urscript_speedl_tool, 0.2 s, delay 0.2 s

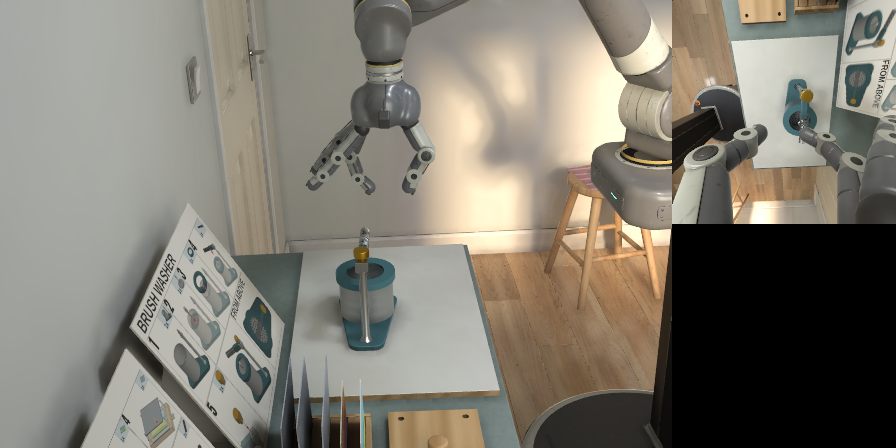R 53 537 1334, 0 100 0, -99 0 12, 43, tips 0 -35 176, 30 122 159, 0 32 178, -30 124 157. Camera 1668, -3 42 91, 100 6 0

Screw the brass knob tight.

halt
